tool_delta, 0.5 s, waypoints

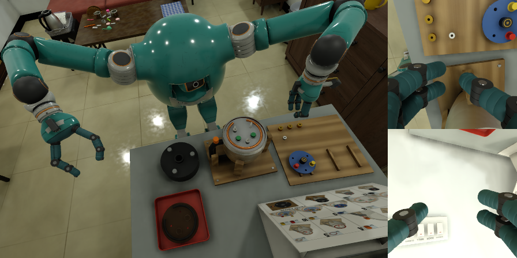R -335 462 205, 53 53 -66, 78 0 62, 50, tips 0 -34 146, 12 33 147, -12 33 147. L 282 572 412, 0 100 1, -1 1 -100, 13, tips 0 16 146, 12 -15 147, -12 -14 147. Base. Camera 784, -9 84 53, 99 11 0

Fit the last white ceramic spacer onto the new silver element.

R500500501500500500499t500500500i500500500m500500500 L514496653500501477499t500500500i500500500m500500500 B500500500
